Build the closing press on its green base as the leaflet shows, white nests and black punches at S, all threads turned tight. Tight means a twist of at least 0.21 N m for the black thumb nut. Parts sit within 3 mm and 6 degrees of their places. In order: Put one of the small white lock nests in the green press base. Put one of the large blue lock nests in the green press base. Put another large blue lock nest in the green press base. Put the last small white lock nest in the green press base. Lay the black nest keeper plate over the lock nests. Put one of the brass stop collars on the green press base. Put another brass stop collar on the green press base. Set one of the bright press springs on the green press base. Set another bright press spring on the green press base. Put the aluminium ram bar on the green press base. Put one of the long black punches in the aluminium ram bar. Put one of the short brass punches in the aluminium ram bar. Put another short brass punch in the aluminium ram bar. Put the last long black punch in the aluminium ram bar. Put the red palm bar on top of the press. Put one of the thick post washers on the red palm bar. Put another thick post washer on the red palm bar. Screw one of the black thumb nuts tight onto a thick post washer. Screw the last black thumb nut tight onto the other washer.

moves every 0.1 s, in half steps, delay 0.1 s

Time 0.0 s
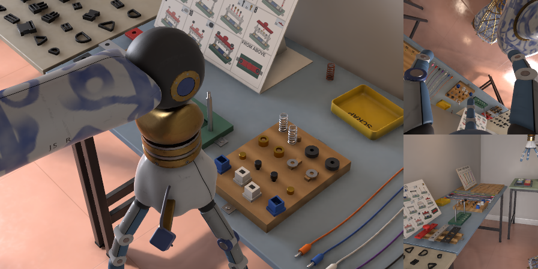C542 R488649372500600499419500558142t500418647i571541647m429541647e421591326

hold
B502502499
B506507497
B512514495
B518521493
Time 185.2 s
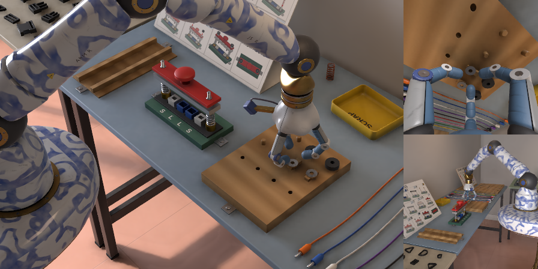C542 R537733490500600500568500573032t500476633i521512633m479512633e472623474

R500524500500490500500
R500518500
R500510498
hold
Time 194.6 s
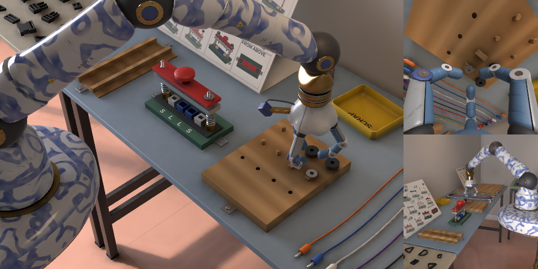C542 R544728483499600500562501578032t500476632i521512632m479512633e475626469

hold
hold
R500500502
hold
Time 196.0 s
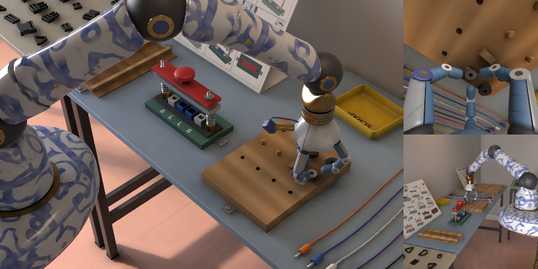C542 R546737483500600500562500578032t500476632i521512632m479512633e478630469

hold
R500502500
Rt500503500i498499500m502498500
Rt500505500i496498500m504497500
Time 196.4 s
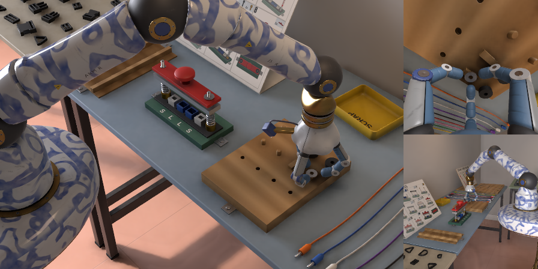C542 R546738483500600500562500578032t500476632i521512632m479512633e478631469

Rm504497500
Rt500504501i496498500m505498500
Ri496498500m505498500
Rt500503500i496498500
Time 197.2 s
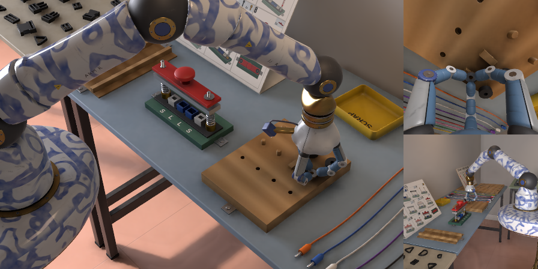C542 R546738483500600500562500578017t500483632i514508632m487508632e478631469

Rt500504498i494497497m506496497
Rt500505497i494496496m506496496
Rt500506497i493496495m507496495
R500498500i492495495m508495495
R498482502
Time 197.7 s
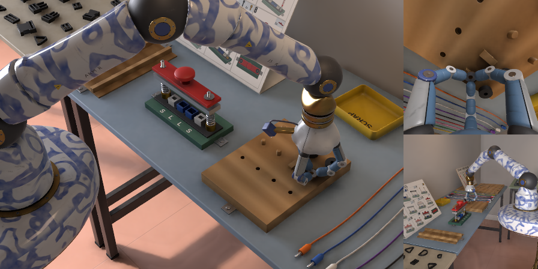C542 R546738483500600500562500578016t500483632i514508632m487508632e478631469

R494464506
R475452521
R456450540500502500500t500505497i493496496m507496496
R437450557500504500500i494496496m506496496
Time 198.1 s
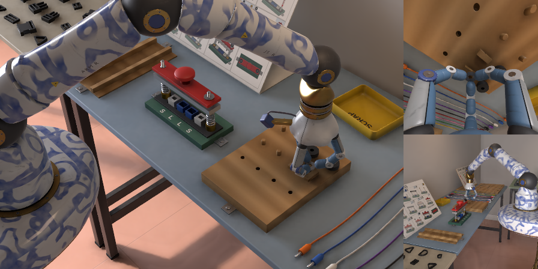C542 R544732484500600500562500578016t500483633i514508632m487507633e475627469

R426452568500506502500i494497496m506497496
R422454572500506502500t500504497m505497496
R422456572500504502500i495497496
R422454572500504502500t500504498i495497497
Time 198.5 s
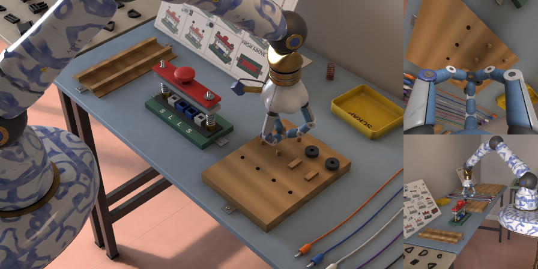C542 R527721499501600500565500576016t500483633i514508632m487508633e461612477

R422454572500506502500
R422458572500506502500t500504497i494497496
R420460572500506502500
R418466574
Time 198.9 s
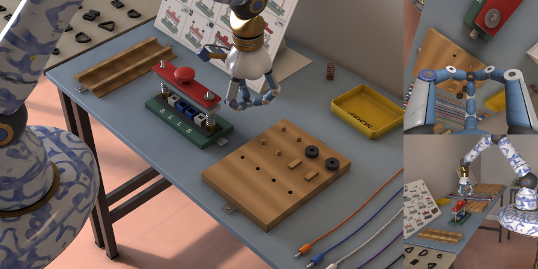C542 R511711514501600500568500573016t500483632i514508632m487508633e449604481

R418474576502504502500
R418482578502506502500t500505497i494496496m506496496
R418488578500506500500
R416492578500506500500
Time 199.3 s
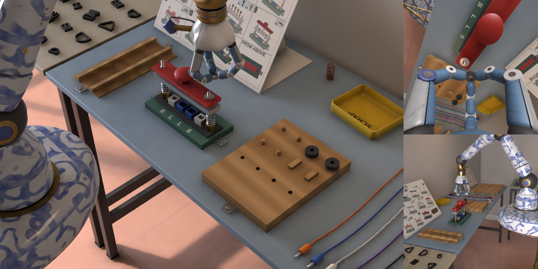C542 R493706530500600500571500570016t500483632i514508632m487508633e440600486

R416494578500506502500
R418494576500506502500
R422498570
R439508555502502500500
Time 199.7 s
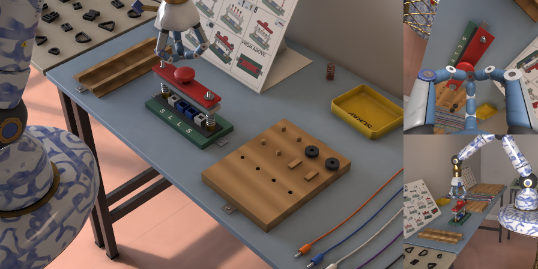C542 R475705546500600499574500567016t500483632i514508632m487508633e433600491

R458518538502502500500
R479524519
R494522508
R500514500
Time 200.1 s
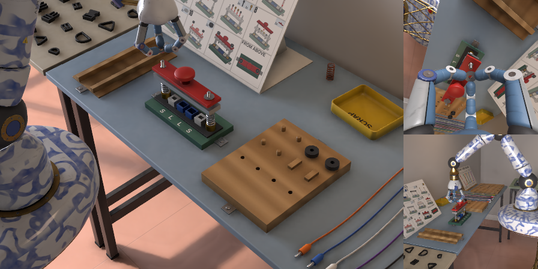C542 R468708553501600500575500567016t500483632i514508632m487508633e432601494

hold
hold
R500498500
hold
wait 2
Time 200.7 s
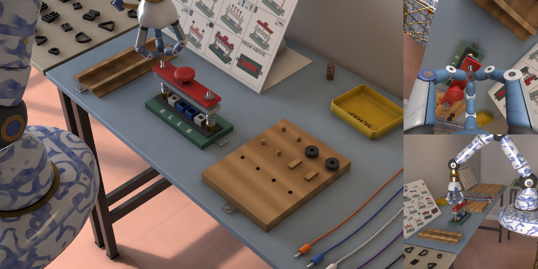C542 R468710553500600500575500567016t500483632i514508632m487508633e433601495

R500502500
R502506500
R502510500
R502512500
R500512498
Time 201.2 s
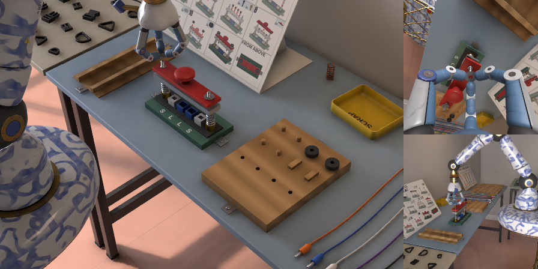C542 R468712553500600500575500567016t500483632i514508632m487508633e434602496

R500510498
R500510498
R500512500
R500512500
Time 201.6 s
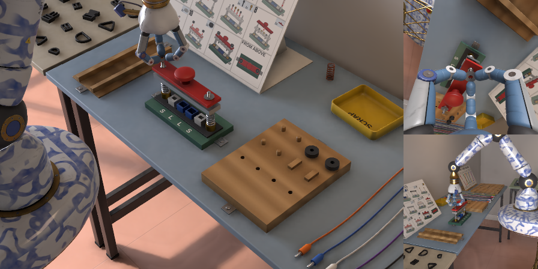C542 R468714553500600500575500567016t500483632i514508632m487508633e434602496

R500510500
R500510500
R500510500
R500510500
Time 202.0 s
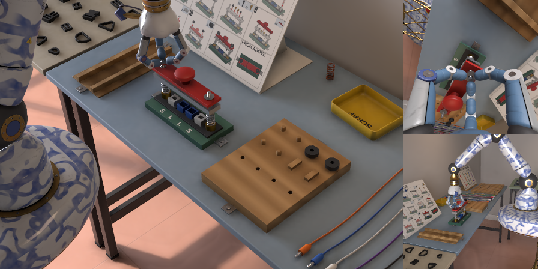C542 R468717553500600500575500567016t500483632i514508632m487508633e435603497

R500510500
R500508500
R500504500
hold
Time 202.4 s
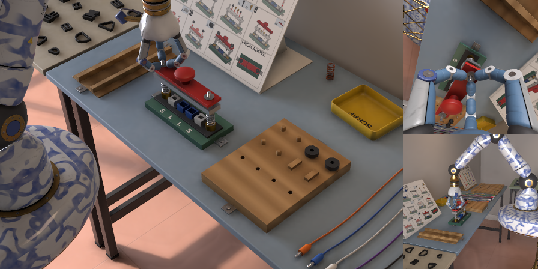C542 R468718553500600500575500567016t500483632i514508632m487508633e435604498

hold
Rt500502499i497497498m503498498
Rt500499500i499500500m501500500
Ri501501500m499501500
Rt500498500i502501500m498501500
Rt500497500i503502500m497502500
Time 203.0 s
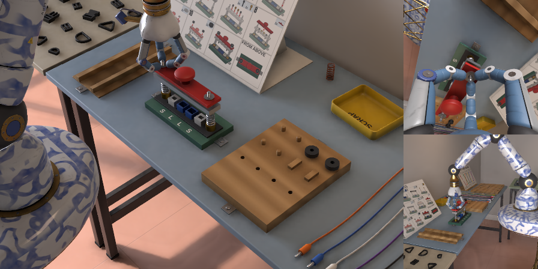C542 R468718553500600500575500567017t500482632i514508632m487508633e435604498

Rt500495500i505503500m493504500
hold
Ri503502500
hold
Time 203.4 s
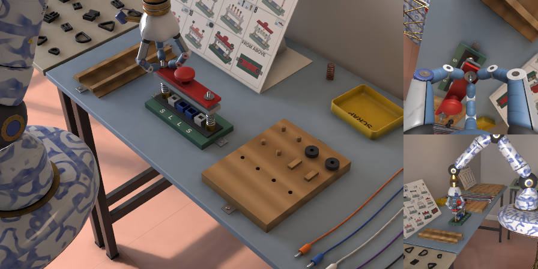C542 R468718553500600500575500567027t500477632i519510632m482511633e435604498

hold
hold
hold
R500482498
R502464498
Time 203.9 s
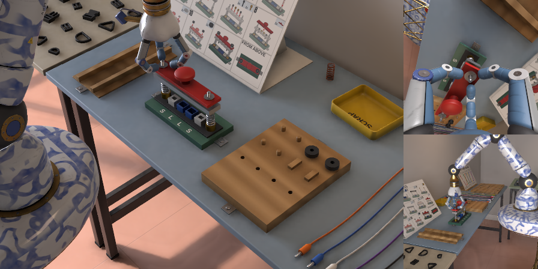C542 R468718553500600500575500567031t500476632i520511632m480512633e435604498

R508450492
R521446485t500498500i502502500m498501500
R537460474500488502500t500497500i503502500m497502500
R554480465500476500500
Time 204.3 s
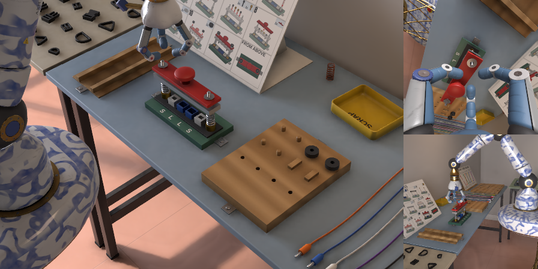C542 R472707550500600501572500569034t500475632i521513632m479513633e434600493

R571496452498470500500i502501500m498501500
R583500442498466500500
R590500437500466500500
R588500437500466500500
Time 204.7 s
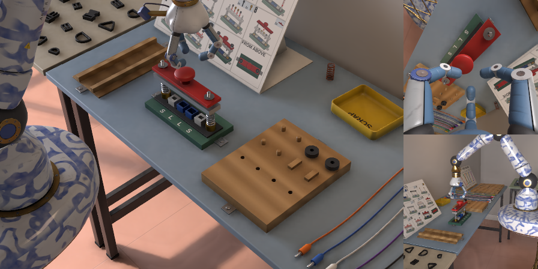C542 R489707539500600500554500584037t500473632i523514633m477514633e441602488

R581504442500470500500
R575510448498472498500
R575516450498472498500
R575520446500470498500
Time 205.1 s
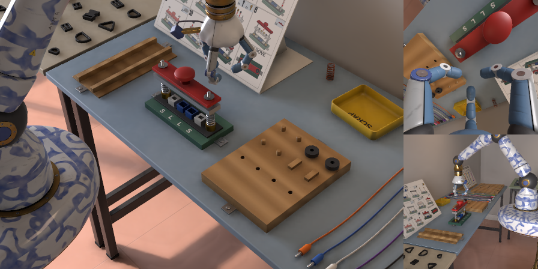C542 R504708529500600500537500593038t500473632i523514633m477514633e448604484

R579526444500470500500
R581528444500470500500
R583530442500470498500
R583530440500468498500
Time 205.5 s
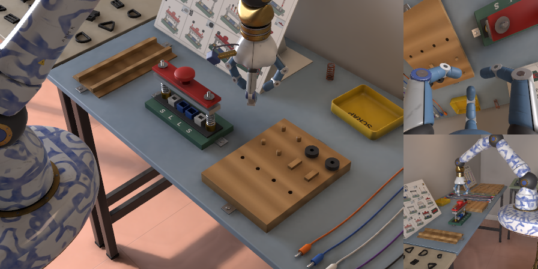C542 R520714517499600500516500599038t500473632i523514633m477514633e459611480

R583532440500468498500
R585532441500468498500
R577528446500470498500
R567526454500474498500
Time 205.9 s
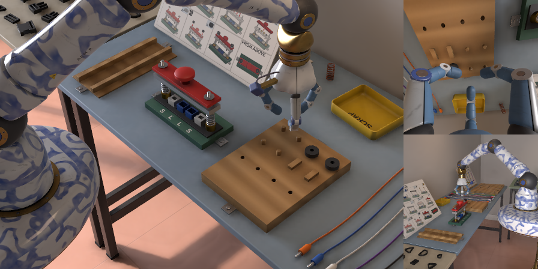C542 R538720505499600500492500600038t500473632i523514633m477514633e470621475

R548530467498482498500
R531534480498490498500
R515532491500496498500
R504522496
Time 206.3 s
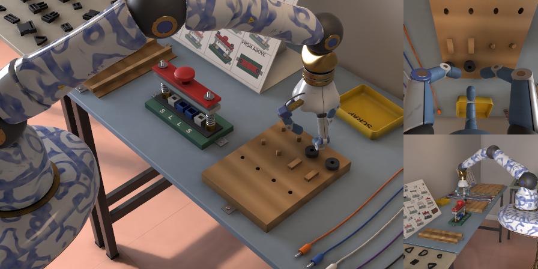C542 R547727499499600500480500598038t500473632i523514633m477514633e478631471

R500512500
hold
hold
hold
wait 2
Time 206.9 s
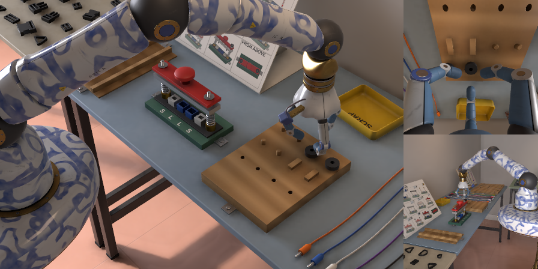C542 R548729498500600500480500598038t500473632i523514633m477514633e479632471

hold
R500512500
R500528500
R500538500
R500540502
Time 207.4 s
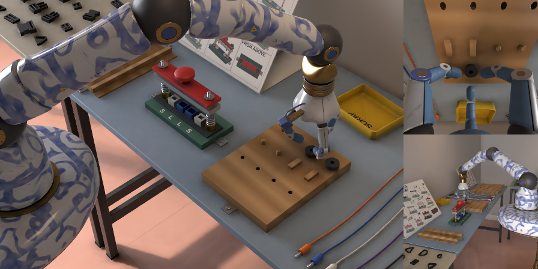C542 R548734498500600500480500598038t500473632i523514633m477514633e480635472

R500532502
R500522500
R500510500
hold
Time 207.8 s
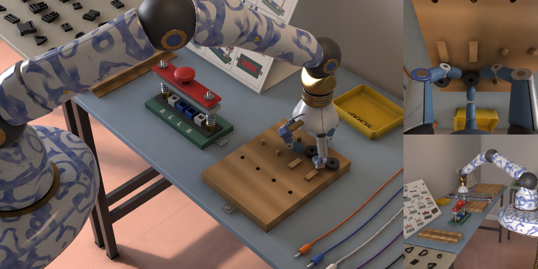C542 R548739498500600500480500598038t500473632i523514633m477514633e481638472

hold
Rt500504500i498498500m502498500
Rt500506500i496497500m504497500
Rm504497500
Rt500503500i496498500m505498500
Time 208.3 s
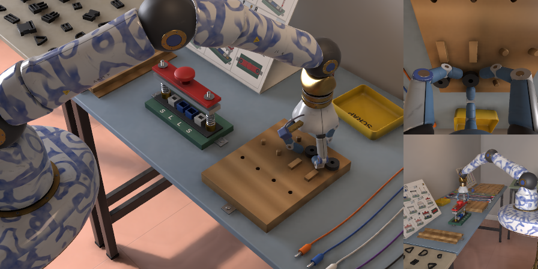C542 R548739499500600500480500598033t500477632i522512633m478512633e481638472

Rt500502500i496498500m505498500
Rt500502500i496498500
Rt500501498i495498497m505497497
Rt500508494i486492490m514492490
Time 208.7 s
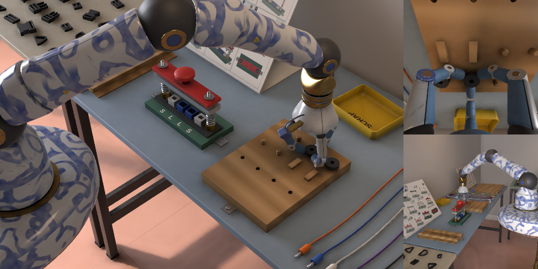C542 R548739499500600500480500598025t500480633i519510633m482510633e481638472

Rt500514490i479488482m521488482
Rt500513492i481489485m520489484
Rt500512493i482491487m518490486
Rt500511494i483493490m518491488
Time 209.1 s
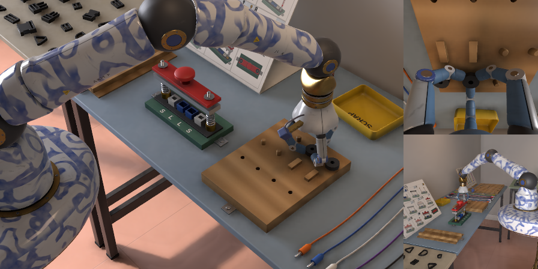C542 R548739499500600500480500598022t500481631i517508630m483509631e481638472

Ri484494490m517491488
R500496500t500509495i486495492m515492490
R498482500t500506497i490497495m511494493
R494464502500498500500
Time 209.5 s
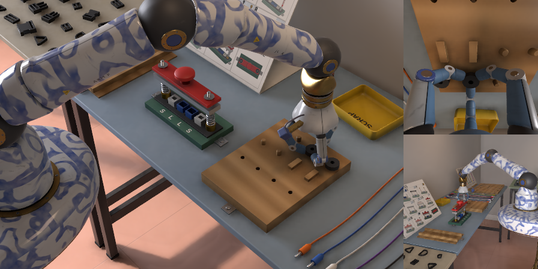C542 R548739499500600500480500598022t500481631i517508631m483509632e481637472

R484452507500486500500t500505497m510494493
R469450514500472500500m510494494
R449452525500454500500
R430454532500436500500t500506497i489496494m512494493
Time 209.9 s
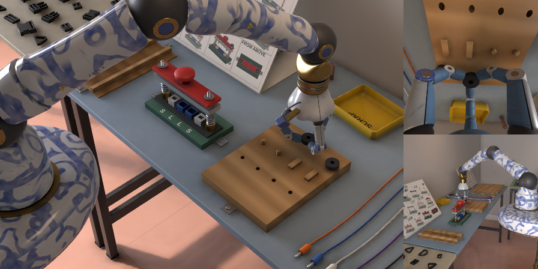C542 R544730500500600500471500596023t500480631i517509631m483509632e477630471

R416452537498426502500t500507496i488495493m513494492
R412450541498420502500t500509495i487494492m514493490
R408448543500418502500i486494491m515492490
R408448543500418502500
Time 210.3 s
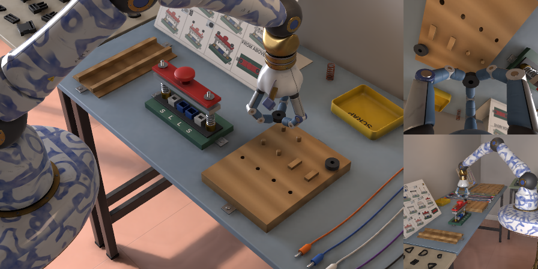C542 R528720508501600500428501569023t500481631i517509631m483509632e468617470

R412452541500422502500
R414456541500424502500
R414460539500424502500
R418464538498426502500
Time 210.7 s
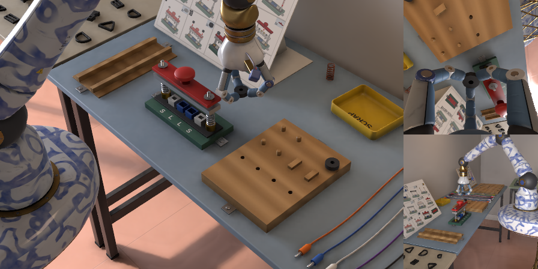C542 R507709517501600500401501511022t500481631i517509631m483509632e454604468

R436484531498442502500
R457504522500460502500
R479516511502480502500
R492518504
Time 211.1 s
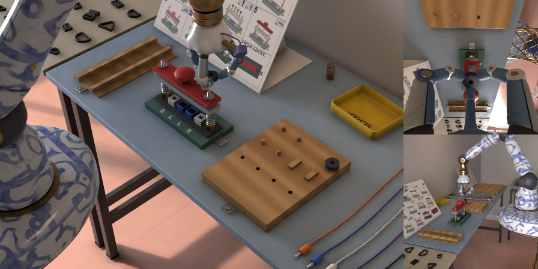C542 R495707523501600499403501475022t500481631i517509631m483509632e451602468

R498514500500500502500
hold
hold
hold
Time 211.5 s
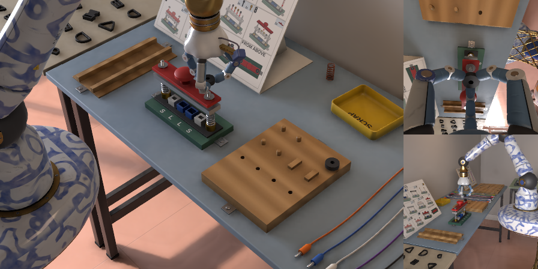C542 R494709523500600500404500473022t500481631i517509631m483509632e452603468

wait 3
R500502500
R500506500
R500510500
R500510500
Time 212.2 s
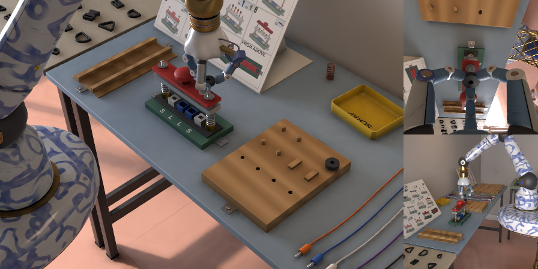C542 R494710523500600500404500473022t500481631i517509631m483509632e453603468

R502510502502500500500
R502510502
R500510500
R498510500
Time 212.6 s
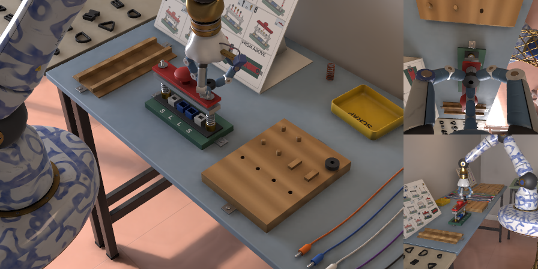C542 R494713523500600501404500473022t500481631i517509631m483509632e454604468

R500510500
R500510500
R500510500
R500510500
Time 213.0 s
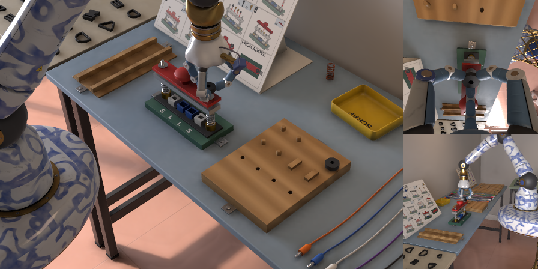C542 R494715523500600501404500473022t500481631i517509631m483509632e455605469

R500510500
R500508500
R500506500
hold
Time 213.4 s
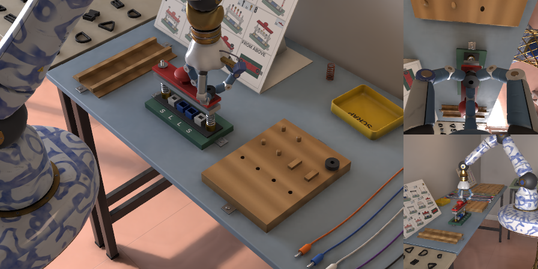C542 R494717523500600501404500473022t500481631i517509631m483509631e456606469

R500500500
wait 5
R500500500500544500500i486494492m515492489
R500500500500588502500t500508496i487495493m515492490
R500500502500608502500
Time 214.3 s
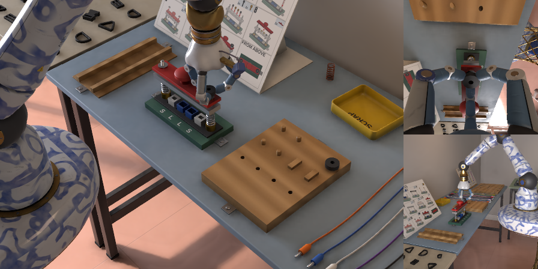C542 R494717523500600501400500493022t500481631i517508631m483509631e454605471

R500500500500608500500t500507496i487496493m513492491
R500500502500608500500
R500500502500608502500i488497494m512492492
R502500502500608502500t500507497
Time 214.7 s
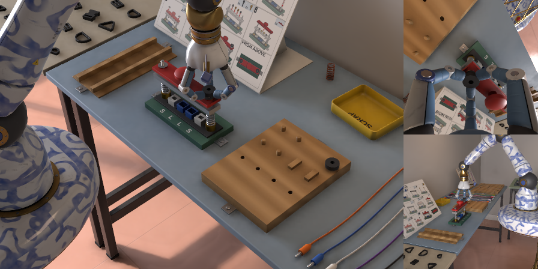C542 R494717523500600501419499559022t500481631i517508631m483509631e451603475

R502500502500608500500
R502500502500608500500m512493492
R502500502500608502500
R502500502500608502500
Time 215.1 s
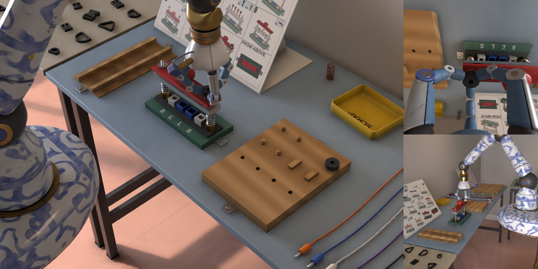C542 R494717523500600501485499599023t500480631i518509632m483509631e448602480

R502500502500608500500
R502500502500608500500
R502500502502608502500
R502500502502608502500
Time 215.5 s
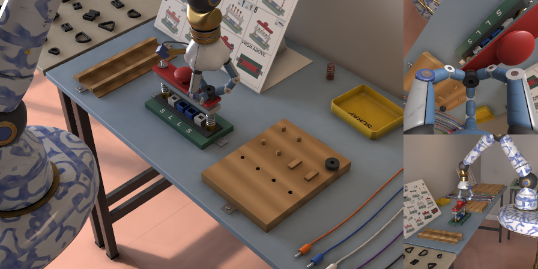C542 R494717523500600501568500574023t500480631i517508632m483509631e444602485

R502500502500608502500
R502500502500608502500t500507496i488498494m511493493
R502500502500608500500
R502500500500608500500
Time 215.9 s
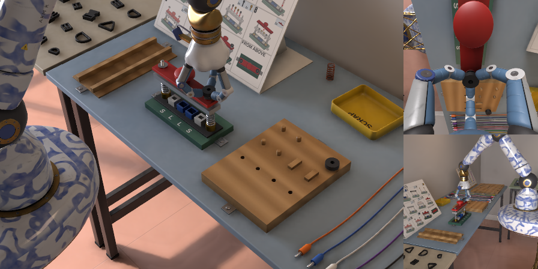C542 R494717523499600501599501514023t500480632i517508632m483509631e442602488

R502500500500608502500
R502500500500608502500i489497494
R502500500500608502500
R500500500500608502500t500506496
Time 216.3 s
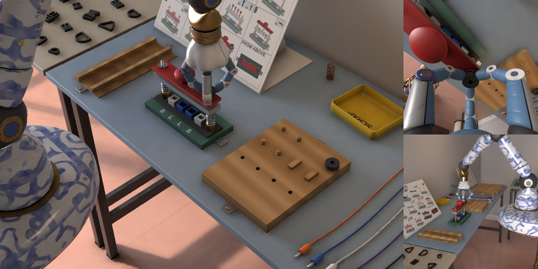C542 R494717523499600501579501439023t500480631i517509632m482509632e439603493

R500500500500608502500
R500500500500610500500
R500500500498602500500
R500500500500564500500
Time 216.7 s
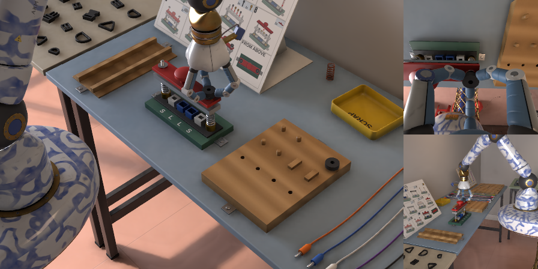C542 R494717523500600501502501400023t500480631i517509632m482509632e435604499

R500500502500524500500
hold
hold
R500500500t500505498i492497496m509495495
